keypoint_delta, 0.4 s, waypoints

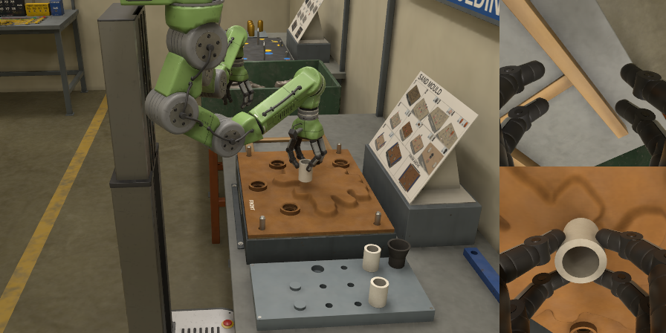R 168 704 1480, 0 100 -1, -81 1 59, 24, tips 19 -21 145, 18 19 145, -18 14 144, -18 -17 144. L -53 699 2034, 0 100 0, -84 0 54, 63, tips 18 39 146, 18 -40 146, -18 -39 146, -18 39 147. Base. Camera 891, 0 43 90, 100 0 0

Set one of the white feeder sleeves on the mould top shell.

R442493638488500512512499494t499512496i501479491m501487495r501516494 L500500500496500503504500498t500500500i500499500m500500500r500501500 B500500500
